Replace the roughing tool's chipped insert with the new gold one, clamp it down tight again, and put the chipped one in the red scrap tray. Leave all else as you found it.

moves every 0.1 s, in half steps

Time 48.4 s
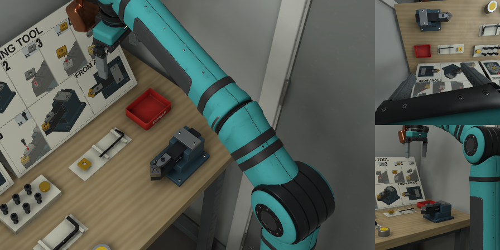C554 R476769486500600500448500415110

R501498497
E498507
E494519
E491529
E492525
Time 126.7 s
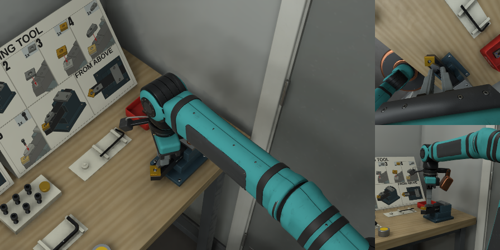C554 R502819452500600499462501592016

R501498498502372501500
R502498497502370501500
R501498499500370500500
R502498499500372500500
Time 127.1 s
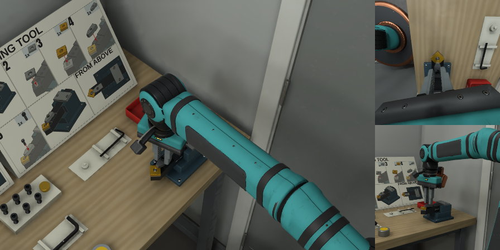C554 R502819452500600500407500536016

R502498499501372502500
R502498500500372502500
R502498498500372502500
R502498499500372500500
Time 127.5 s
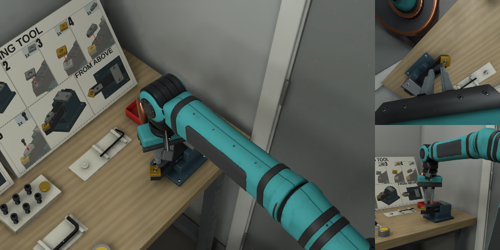C554 R502819452500600500409500458016

R501498498500372500500
R501498498500370500500
R501498499499370501500
R502498499498372501500
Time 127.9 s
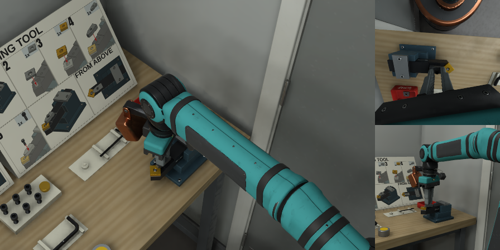C554 R502819452500600500469500405016

R502498499501372502500
R502498500500372502500
R502498498500372500500
R502498499500372500500
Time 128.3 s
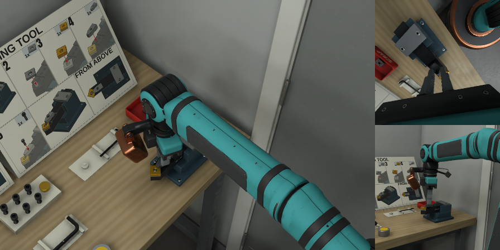C554 R502819452500600500547500411016

R501498498500370500500
R501498498500370500500
R500498500500372500500
R500498500500372500500
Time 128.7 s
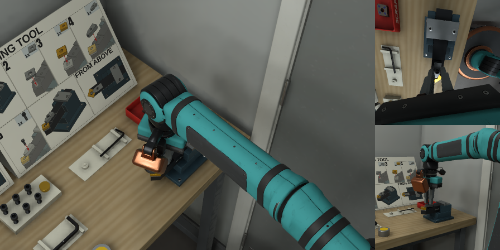C554 R502819452500600500596500473016

R502498499500374500500
R502498498500404500500
R502498498500446500500
hold
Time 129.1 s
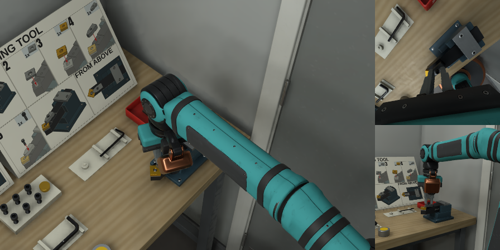C554 R502819452500600500594500534016

hold
hold
R501498498500530500484
R501498498500560500500
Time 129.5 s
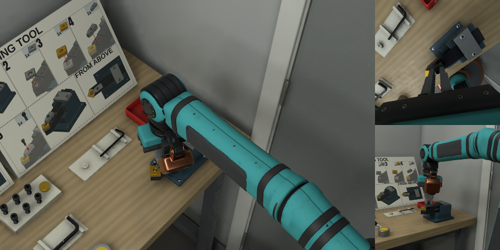C554 R502819452500600500595500532009

R501498498500594500500
R500498498500614500500
R502498498500626500500
R502498498500628500500
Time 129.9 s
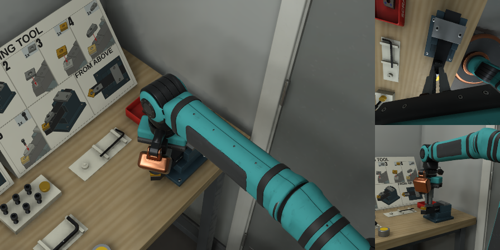C554 R502819452500600500594500467009

R501498497500628500500
R501498497500628500500
R503498497500630500500
R502498497500630500500
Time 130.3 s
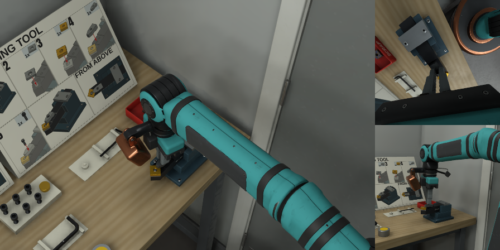C554 R502819452500600500542500409009

R503498497500630500500
R502498498500628500500
R502498498500628500500
R502498498500628500500
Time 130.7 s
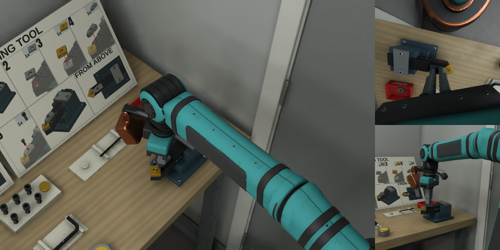C554 R502819452500600500463500407009

R503498497500628500500
R502498496500628500500
R503498497499630499500
R502498497498630499500
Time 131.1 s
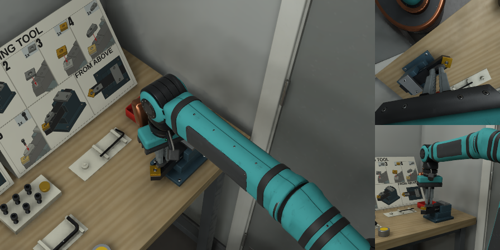C554 R502819452500600500407500463009

R501498496498630499500
R502498498500628500500
R502498498500628500500
R501498498500628500500
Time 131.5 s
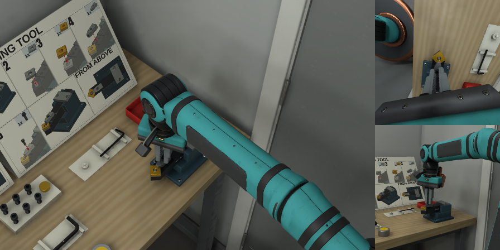C554 R502819452500600500409500542009

R501498497499630498500
R500498497499630498500
R500498497500628500500
R501498498500628500500
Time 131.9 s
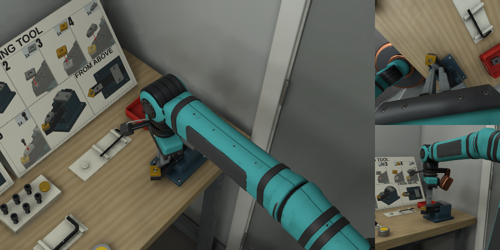C554 R502819452500600500468500595009

R501498498500628500500
R500496498500630500500
R500496498500628500500
R501496498500596500500
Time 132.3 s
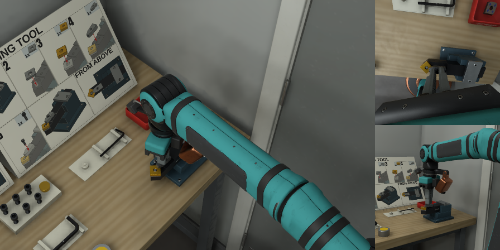C554 R502819452500600500546500589009

R501496497498552501500
hold
hold
R500496497500500500500
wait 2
